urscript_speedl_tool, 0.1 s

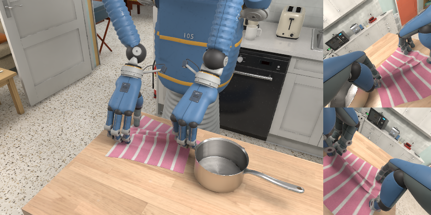R -122 711 871, 0 100 0, -34 0 -94, 84, tips 27 19 198, 37 130 200, 8 130 200, -22 130 194. L 88 672 773, 0 100 1, 55 -1 83, 0, tips 25 -62 198, 36 -84 201, 8 -81 198, -22 -81 194. Camera 737, 0 57 82, 100 -1 0

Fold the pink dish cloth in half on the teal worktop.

speedl(in_tool([0.000, -0.001, -0.025, 0.00, 0.00, 0.00]), a=5) # right
rq_move(123) # right
set_thumb([0.000, 0.049, 0.000]) # right
set_index([0.001, -0.042, 0.007]) # right
set_middle([-0.013, -0.061, -0.010]) # right
set_ring([0.000, -0.046, 0.000]) # right
speedl(in_tool([0.000, 0.000, 0.000, 0.00, 0.00, 0.00]), a=5) # left
rq_move(255) # left
set_thumb([0.000, 0.000, 0.000]) # left
set_index([0.000, 0.000, 0.000]) # left
set_middle([0.000, 0.000, 0.000]) # left
set_ring([0.000, 0.000, 0.000]) # left
